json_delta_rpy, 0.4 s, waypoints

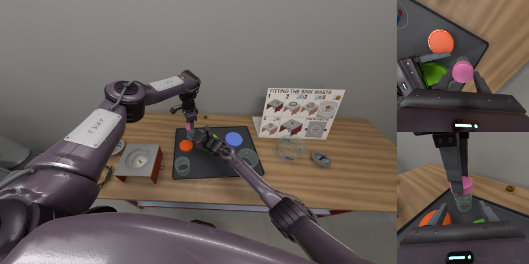R 613 154 51, 58 71 -41, 77 -63 0, 76. L 641 185 102, 1 0 -100, 80 60 0, 52. Base. Camera 132 18 680, 62 14 -77, 22 -97 0

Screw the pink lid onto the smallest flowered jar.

{"right": {"position": {"x": 23.8, "y": 25.8, "z": -15.6}, "rotation": {"roll": 0.0, "pitch": 0.1, "yaw": -0.5}}, "left": {"position": {"x": 0.0, "y": 0.0, "z": -0.2}, "rotation": {"roll": 0.1, "pitch": 0.0, "yaw": 0.0}, "grip": 0.39}, "base": {"forward": 0.0, "left": -0.1, "turn_left": 0.0}}
